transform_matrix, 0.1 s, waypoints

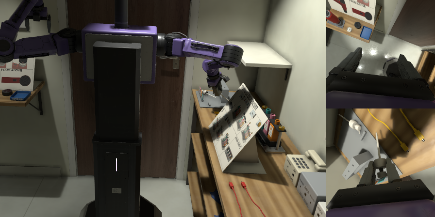R 307 -548 122, 33 -36 -87, -73 48 -48, 31. L 257 449 453, 41 14 -90, 20 -98 -7, 94. Base. Camera -1521 -147 828, 91 -4 -41, -2 -100 5
right matrix: -0.593 -0.733 0.332 0.307 -0.798 0.481 -0.362 -0.548 0.106 -0.480 -0.871 0.122; gripper: 0.031
left matrix: 0.890 0.195 0.412 0.257 0.149 -0.979 0.143 0.449 0.431 -0.066 -0.900 0.453; gripper: 0.094
base: 0.000 0.000 0.000

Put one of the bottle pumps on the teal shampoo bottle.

right matrix: -0.724 -0.513 0.461 0.291 -0.629 0.765 -0.137 -0.544 -0.282 -0.389 -0.877 0.147; gripper: 0.000
left matrix: 0.890 0.195 0.412 0.257 0.149 -0.979 0.142 0.449 0.431 -0.065 -0.900 0.452
